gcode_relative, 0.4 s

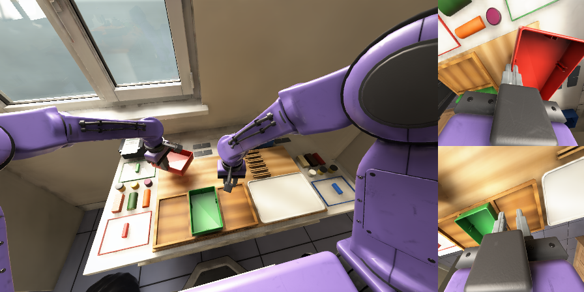R 402 -117 115, 1 0 -100, -20 -98 0, 24. L 538 136 110, -1 1 -100, 85 -52 -1, 2. Base. Camera 128 -17 636, 67 -14 -73, -21 -98 0

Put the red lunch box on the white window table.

T1 G91 G1 X-35.6 Y37.0 Z1.2 A0.3 B-0.1 C5.9 S24.2
T2 G91 G1 X73.6 Y-15.3 Z-34.8 A-0.2 B0.1 C19.8 S0.4
